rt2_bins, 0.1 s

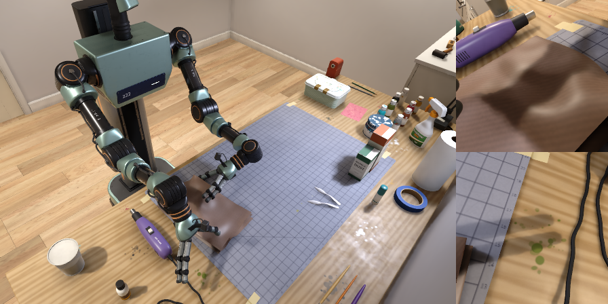R 785 -250 62, 60 -3 -80, 27 -93 24, 126, tips 0 -101 126, 12 102 128, -12 101 129. L 569 -64 43, -23 -88 -41, -83 40 -39, 126, tips 0 74 146, 12 -73 146, -12 -73 147. Camera 1114 -515 916, -49 52 -70, 70 71 4

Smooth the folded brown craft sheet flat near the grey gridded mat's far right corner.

0 129 126 123 128 128 128 0 128 128 128 128 128 128 128 128 128 128 128 128 128 128 128 0 128 128 128 128 128 128 128 128 128
